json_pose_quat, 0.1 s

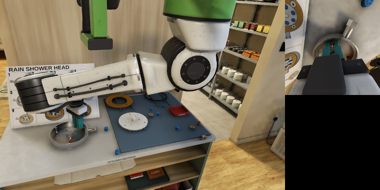R 772 219 884, 0 0 -100, -88 -48 0, 17. Base. Camera -5 287 1463, 78 -41 -47, -43 -90 7
{"arm": {"position": [0.772, 0.219, 0.884], "rotation": [0.001, 0.861, -0.509, 0.002], "gripper": 0.017}, "base": [0.000, 0.000, 0.000]}

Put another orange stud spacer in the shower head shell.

{"arm": {"gripper": 0.027}}
